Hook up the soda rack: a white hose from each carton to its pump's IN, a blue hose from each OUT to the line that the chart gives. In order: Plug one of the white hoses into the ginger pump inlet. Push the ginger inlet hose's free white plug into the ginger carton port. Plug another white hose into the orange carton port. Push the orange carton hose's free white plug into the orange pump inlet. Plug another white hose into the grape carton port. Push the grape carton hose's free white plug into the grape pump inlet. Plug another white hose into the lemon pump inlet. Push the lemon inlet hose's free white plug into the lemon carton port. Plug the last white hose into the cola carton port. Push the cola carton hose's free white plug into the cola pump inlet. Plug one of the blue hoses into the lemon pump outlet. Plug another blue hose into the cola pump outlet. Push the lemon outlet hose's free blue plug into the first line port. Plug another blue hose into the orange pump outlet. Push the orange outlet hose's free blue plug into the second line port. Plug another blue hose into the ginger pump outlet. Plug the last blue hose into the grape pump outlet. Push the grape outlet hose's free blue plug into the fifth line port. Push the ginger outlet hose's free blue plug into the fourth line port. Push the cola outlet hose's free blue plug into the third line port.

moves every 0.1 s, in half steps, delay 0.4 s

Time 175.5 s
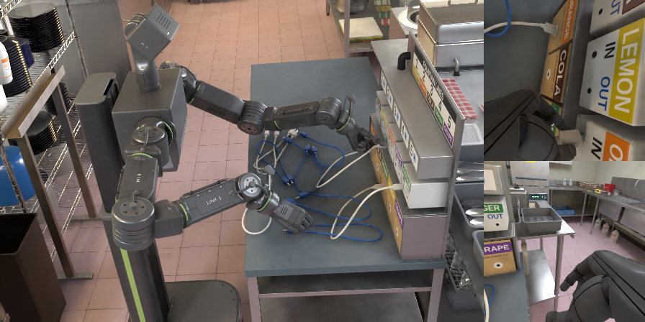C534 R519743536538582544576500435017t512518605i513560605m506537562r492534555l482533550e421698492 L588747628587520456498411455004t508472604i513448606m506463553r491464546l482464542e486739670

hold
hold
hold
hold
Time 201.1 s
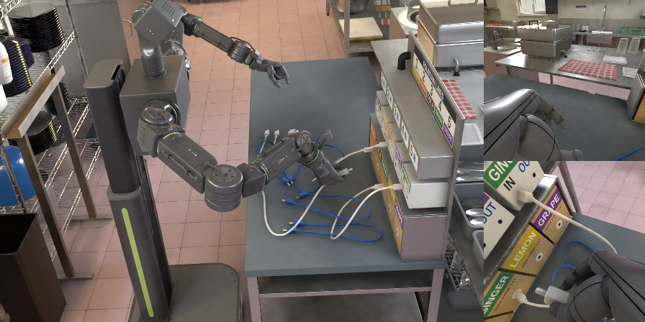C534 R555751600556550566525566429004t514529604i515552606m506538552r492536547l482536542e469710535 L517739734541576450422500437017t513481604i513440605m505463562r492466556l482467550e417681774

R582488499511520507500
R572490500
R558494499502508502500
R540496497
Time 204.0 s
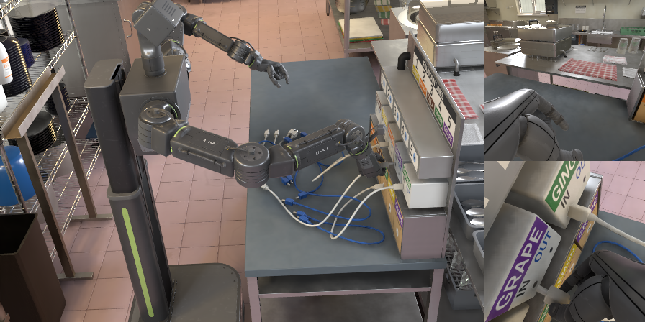C534 R583747600551550570512577437005t514527604i513552605m506538552r492536547l482536542e487709557 L517739734541576450422500437017t513481604i513440605m505463562r492466556l482467550e417681774

R502498500
R504498500
R504500500
R504500500
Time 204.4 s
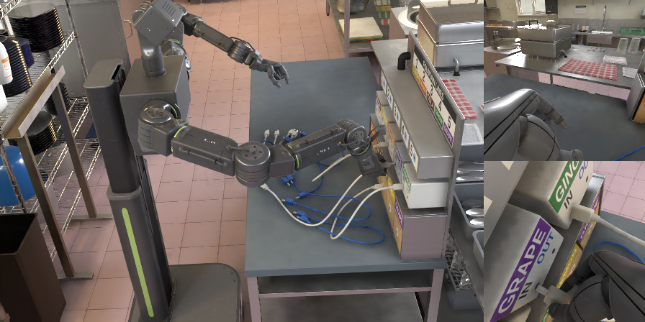C534 R584747600551550570512577437005t514527604i513552605m506538552r492536547l482536542e488709558 L517739734541576450422500437017t513481604i513440605m505463562r492466556l482467550e417681774

R506500497t502511498i502489497
Rt503513497i502487496
R504498498t504515496i503484495
R498498500t505516494i503482493
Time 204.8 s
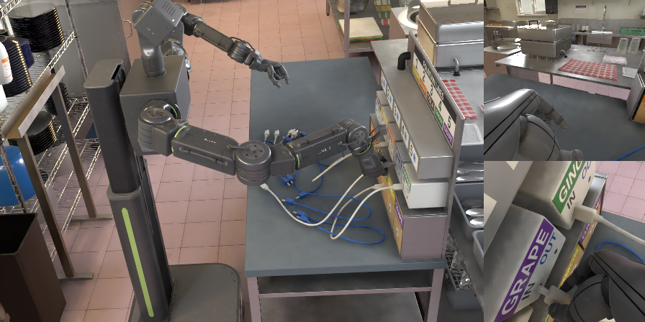C534 R585747600551550570512577437005t513527604i513552605m506538552r492536547l482536542e488709559 L517739734541576450422500437017t513481604i513440605m505463562r492466556l482467550e417681774

R496498500
hold
hold
hold
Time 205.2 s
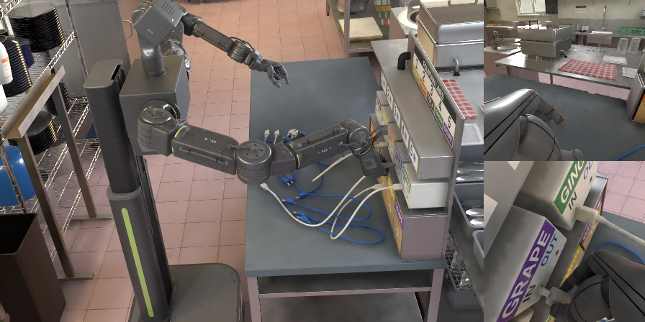C534 R585747600551550570512577437004t512528605i513553605m506538552r492536547l482536542e489709560 L516739734541576450422500437017t513481604i513440605m505463562r492466556l482467550e417681774

hold
Rt504519493i503481493
Rt504521492i504480492
hold
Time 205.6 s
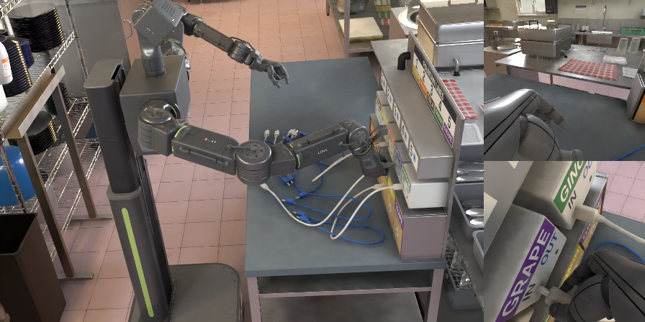C534 R585747600551550570512577437004t513528604i513552605m506538552r492536547l482536542e488709559 L517739734541576450422500437017t513481604i513440605m505463562r492466556l482467550e417681774

Ri503479491
Rt505517494
Rt507510497i496487495
Rt505507498i501492498
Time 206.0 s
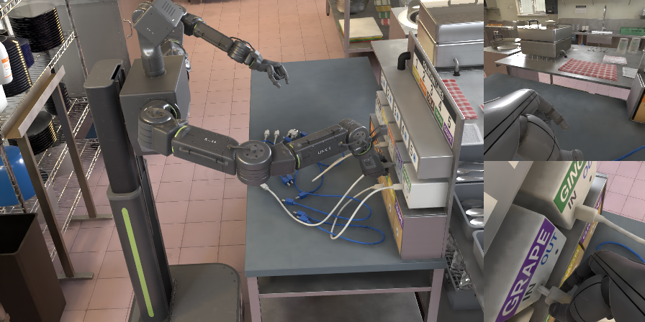C534 R585747600551550570512577437004t513528604i514552605m506538552r492536547l482536542e488709559 L516739734541576450422500437017t513481604i513440605m505463562r492466556l482467550e417681774

Ri501493498
Rt503509497
Rt502510497i501491497
R494498497t502511496i502490496
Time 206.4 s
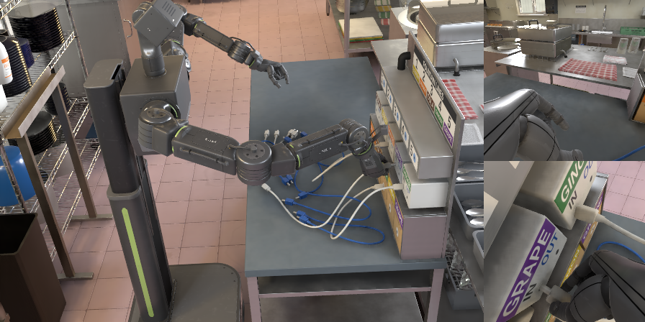C534 R585747600551550570512577437002t514529604i513550605m506538552r492536547l482536542e488709559 L517739734541576450422500437017t513481604i513440605m505463562r492466556l482467550e417681774

R490498497500500502500t502512496i502488496
R490498497500496504500
R494498499501494506500
R496498500501492508500t501511496
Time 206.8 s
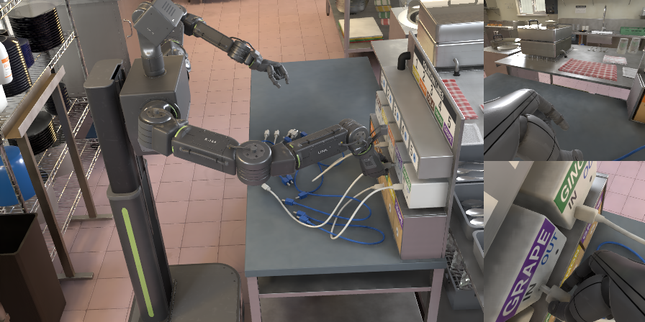C534 R585747600551550570512577437003t515529605i513551605m506538552r492536547l482536542e488709559 L517739734541576450422500437017t513481604i513440605m505463562r492466556l482467550e417681774

R498498500501492510500
hold
R498498500500496504500
hold
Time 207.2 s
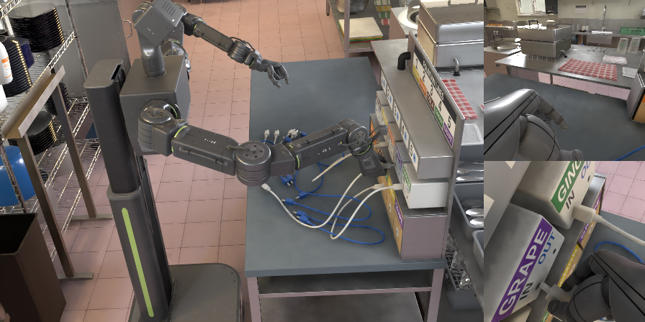C534 R584747600549551571512577437002t516529604i513551605m506538552r492536547l482536542e488709559 L516739734541576450422500437017t513481604i513440605m505463562r492466556l482467550e417681774

Rt499511497
hold
hold
hold
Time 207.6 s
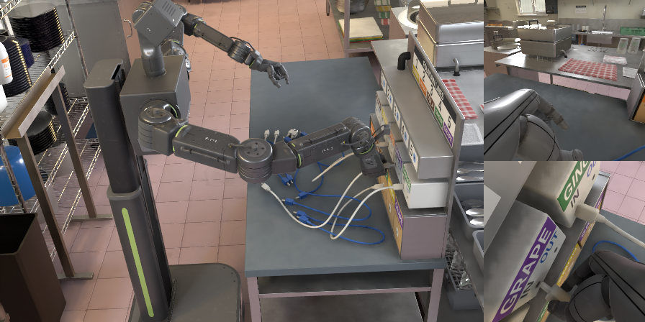C534 R584747600544552573511578438002t516529604i513551605m506538552r492536547l482536542e489708561 L517739734541576450422500437017t513481604i513440605m505463562r492466556l482467550e417681774

hold
hold
hold
hold
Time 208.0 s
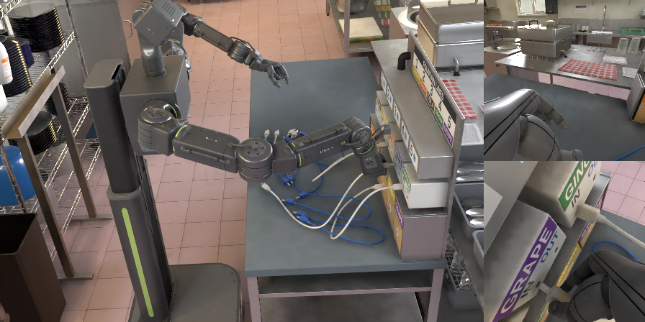C534 R584747600544552573511578438002t515529605i513551605m506538552r492536547l482536542e489708561 L517739734541576450422500437017t513481604i513440605m505463562r492466556l482467550e417681774

hold
hold
hold
hold
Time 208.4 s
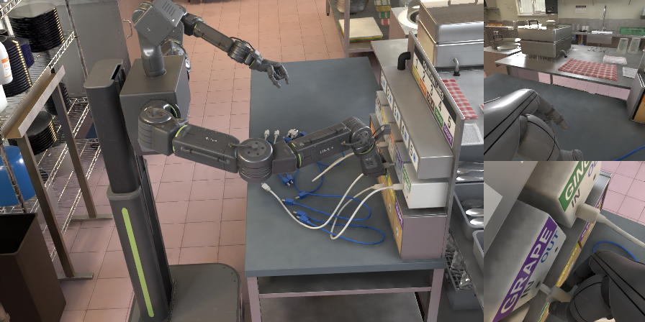C534 R584747600544552573511578438003t514529605i513551605m506538552r492536547l482536542e489708561 L517739734541576450422500437017t513481604i513440605m505463562r492466556l482467550e417681774

hold
hold
hold
hold
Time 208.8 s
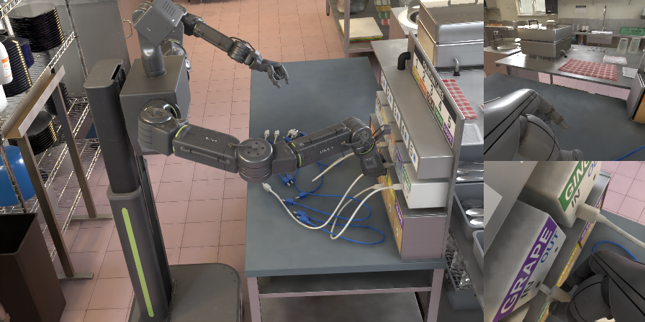C534 R584747600544552573511578438003t514529605i513551605m506538552r492536547l482536542e489708561 L517739734541576450422500437017t513481604i513440605m505463562r492466556l482467550e417681774

hold
hold
hold
hold
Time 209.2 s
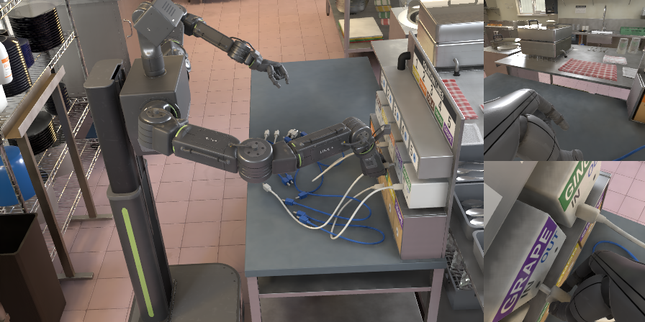C534 R584747600544552573511578438003t514529605i513551605m506538552r492536547l482536542e489708561 L517739734541576450422500437017t513481604i513440605m505463562r492466556l482467550e417681774

hold
hold
Rt502512496
hold
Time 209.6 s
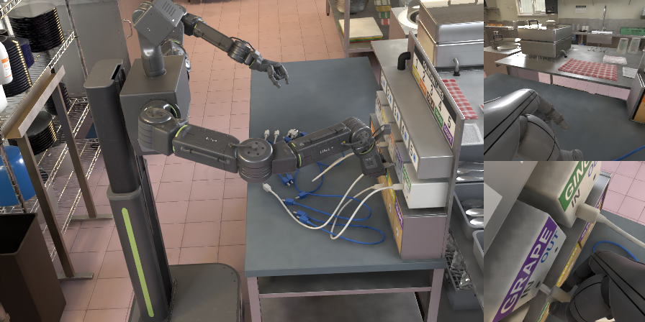C534 R584747600544552573511578438003t514529605i513551605m506538552r492536547l482536542e489708561 L517739734541576450422500437017t513481604i513440605m505463562r492466556l482467550e417681774

hold
hold
hold
hold
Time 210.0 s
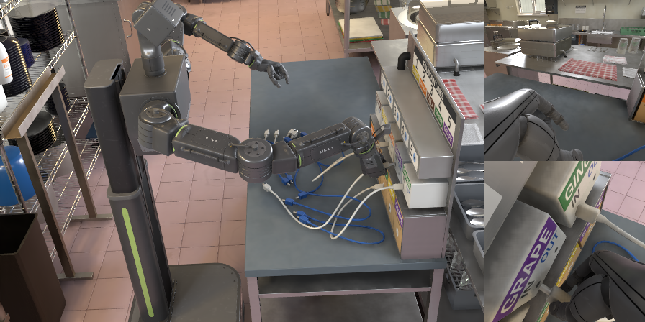C534 R584747600544552573511578438003t514529605i513551605m506538552r492536547l482536542e489708561 L517739734541576450422500437017t513481604i513440605m505463562r492466556l482467550e417681774

hold
hold
hold
hold
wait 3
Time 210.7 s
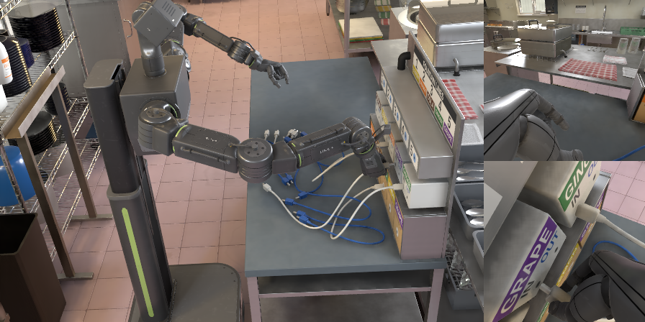C534 R584747600544552573511578438003t514529605i513551605m506538552r492536547l482536542e489708561 L517739734541576450422500437017t513481604i513440605m505463562r492466556l482467550e417681774

hold
hold
hold
hold
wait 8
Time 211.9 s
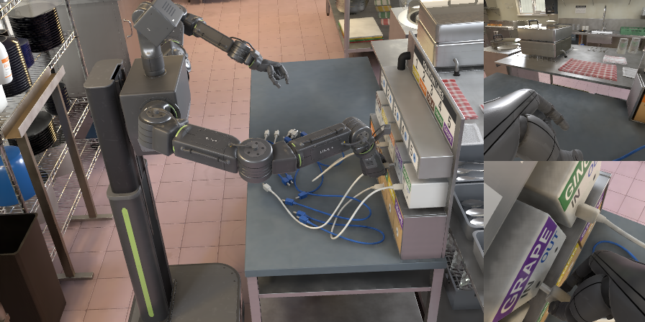C534 R584747600544552573511578438003t515529605i513551605m506538552r492536547l482536542e489708561 L517739734541576450422500437017t513481604i513440605m505463562r492466556l482467550e417681774

hold
hold
hold
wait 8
R498500500
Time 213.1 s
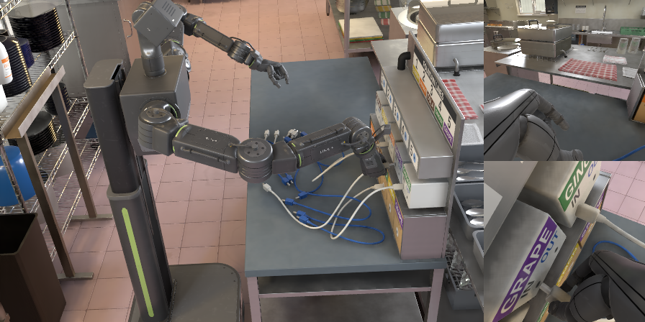C534 R584747600544552573511578438003t515529605i513551605m506538552r492536547l482536542e489708561 L517739734541576450422500437017t513481604i513440605m505463562r492466556l482467550e417681774

R498502500t500512496
R500504502
R500504500
R500502500
R500500500
R502498500
R502498500
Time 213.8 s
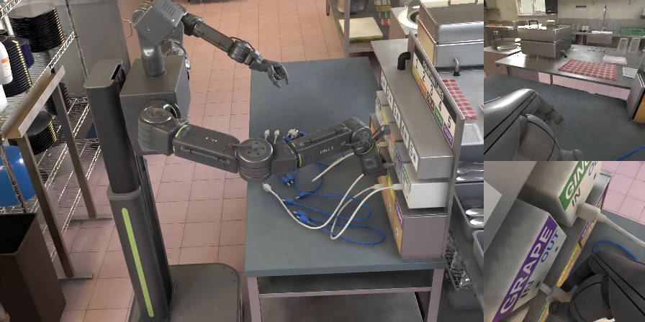C534 R584747600544552573511578438003t514529605i513551605m506538552r492536547l482536542e489709561 L517739734541576450422500437017t513481604i513440605m505463562r492466556l482467550e417681774

R504498500
R504498500
hold
R502498500
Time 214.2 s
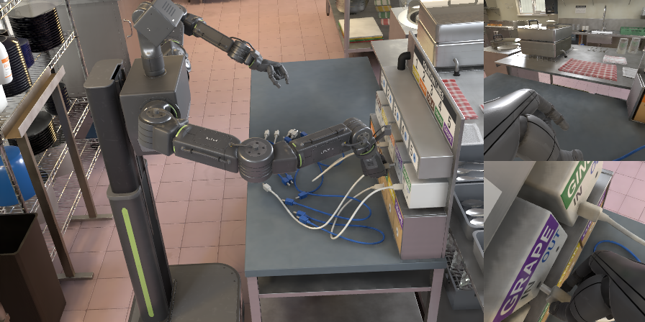C534 R585748601544552573511578438003t514529605i513551605m506538552r492536547l482536542e490709562 L517739734541576450422500437017t513481604i513440605m505463562r492466556l482467550e417681774

R502498500
hold
R500500498
Rt502513495i502486495
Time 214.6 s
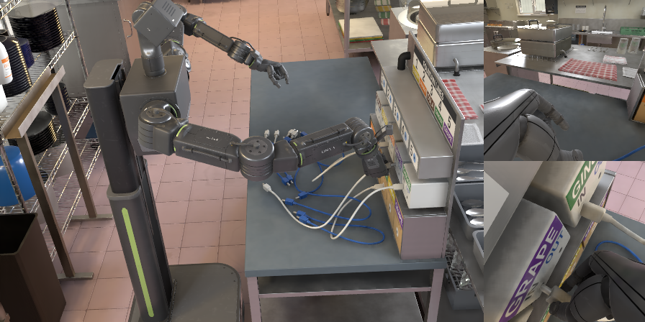C534 R586748601544552573511578438003t513529605i513551605m506538552r492536547l482536542e490708563 L517739734541576450422500437017t513481604i513440605m505463562r492466556l482467550e417681774

Rt503516494i503483494
Rt503518493i503481492
Rt503521492i504479491
Rt504524489i505476488
